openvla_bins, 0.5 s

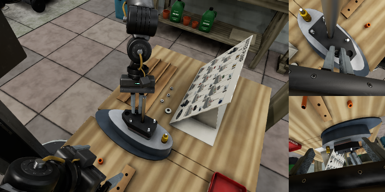R -112 174 466, 31 16 94, -80 -49 35, 110. L -27 47 631, -5 91 41, -100 -3 -4, 12. Base. Camera 1468, 5 -63 -77

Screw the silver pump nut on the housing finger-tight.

128 128 128 128 128 128 254 129 129 128 123 176 187 0 128 128 128
